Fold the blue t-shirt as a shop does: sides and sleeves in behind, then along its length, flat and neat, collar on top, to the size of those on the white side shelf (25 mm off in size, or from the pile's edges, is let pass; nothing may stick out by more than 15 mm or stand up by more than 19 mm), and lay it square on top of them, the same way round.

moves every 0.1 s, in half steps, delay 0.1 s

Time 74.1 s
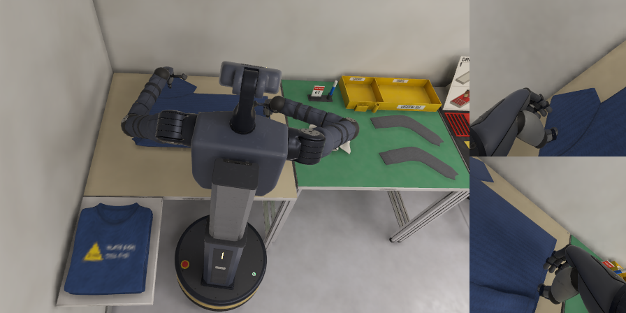C556 R569814526501600498500502600030t515525625i521569625m504570625r487570622l472572609e639754460 L445814576500598518500518402030t515476624i521431625m504430625r487430622l472428609e421772467

R485500506501496502500 L479498490500496500500 B500500496
R487500506 L483500493
R491500504500498500500 L487502495500498500500
R494498502 L491500497
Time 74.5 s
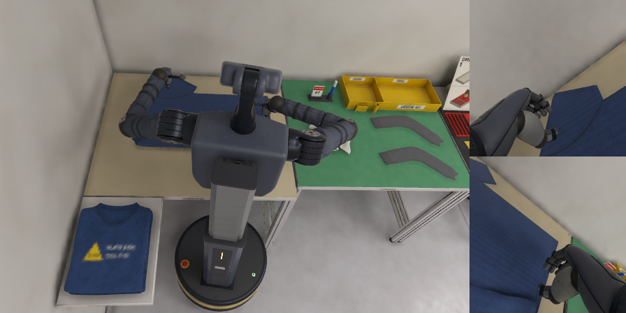C556 R567814527500600499498501600030t515525625i521569625m504570625r487570622l472572609e637755461 L443814575500598518502518402030t515476624i521431625m504430625r487430622l472428609e419772466

R496498501 L492500496
hold
R500500500
hold
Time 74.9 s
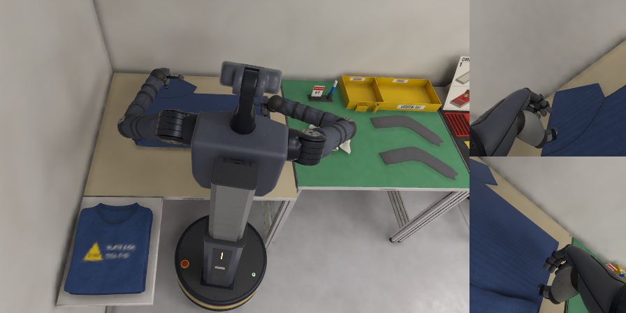C556 R567814527500600499498501600030t515525625i521569625m504570625r487570622l472572609e637755461 L441815574500598518502518402030t515476624i521431625m504430625r487430622l472428609e418771465

hold
R500498500 L500498500
Re501504502 Le498504501
Re504508502 Le496510501
Re504514502 Le494516502
Re505516504 Le492520503
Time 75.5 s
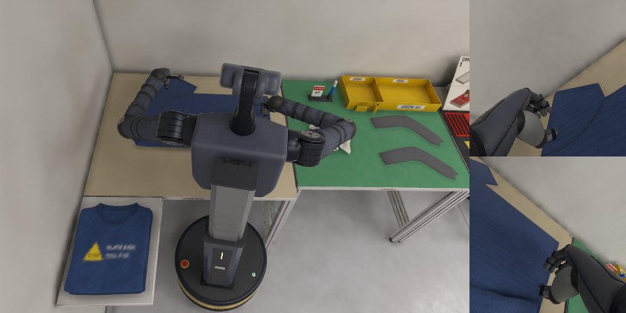C556 R567814527500600499498501600030t515525625i521569625m504570625r487570622l472572609e637756462 L441814574500598518502518402030t515476624i521431625m504430625r487430622l472428609e418772465

Re505520504 L500498500e492524503
Re503520505 Le493526505
Re503520505 Le493524505
Re503518505 L500500500e493520505
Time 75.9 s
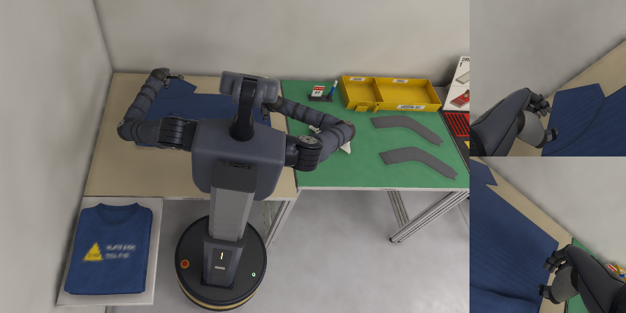C556 R567814527500600499498501600030t515525625i521569625m504570625r487570622l472572609e638760463 L441814574500598518502518402030t515476624i521431625m504430625r487430622l472428609e416778466

R500500500e502514503 Le495516503
Re502510503 Le497512502
hold
hold
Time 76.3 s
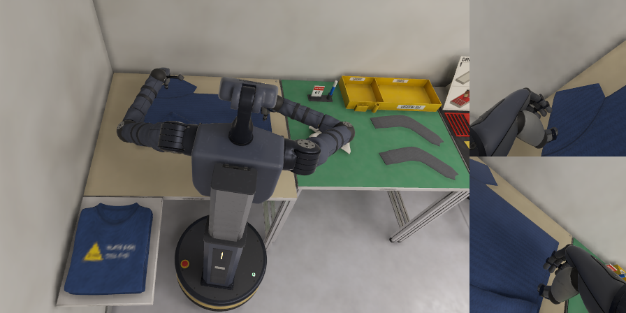C556 R567814527500600499498501600030t515525625i521569625m504570625r487570622l472572609e638763463 L441814575500598518502518402030t515476624i521431625m504430625r487430622l472428609e415781466

hold
hold
R502502513 L501502504500496500500
R503500529t500499500i500501500m500501500r500501500l500501500 L501502512497492499500t500501500i500499500m500499500r500499500l500499500
R505500538503500501500 L501502516497488499500
